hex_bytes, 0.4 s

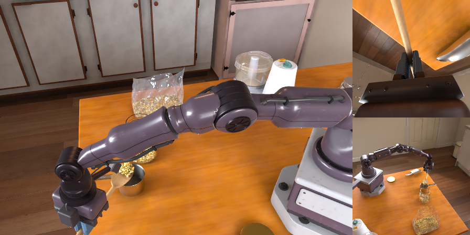R -199 573 354, -5 100 -4, 93 3 -37, 11. Camera 664, 0 62 78, 100 0 0

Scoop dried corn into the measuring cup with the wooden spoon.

8018007D77F6749807FFF
